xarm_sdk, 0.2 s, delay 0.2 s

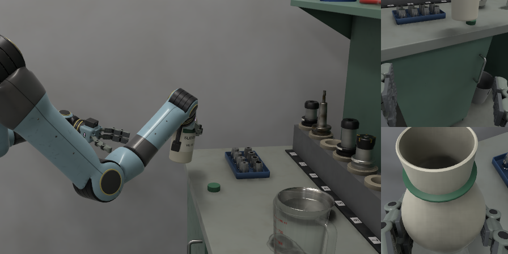R 661 -197 153, 65 49 -58, 51 -85 -14, 69. L 614 47 69, 31 -92 -25, -95 -32 0, 104. Camera -439 -1082 599, 75 59 -29, 62 -79 0
right.set_servo_cartesian([661.2, -196.9, 153.2, -166.6, -53.2, 20.2])
right.set_gripper_position(566)
left.set_servo_cartesian([613.9, 47.1, 68.7, -179.0, -75.4, -72.5])
left.set_gripper_position(850)

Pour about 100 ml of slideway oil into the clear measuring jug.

right.set_servo_cartesian([657.8, -265.2, 159.5, -159.8, -51.1, -2.5])
right.set_gripper_position(487)
left.set_servo_cartesian([613.8, 47.1, 68.9, -178.9, -75.4, -72.6])
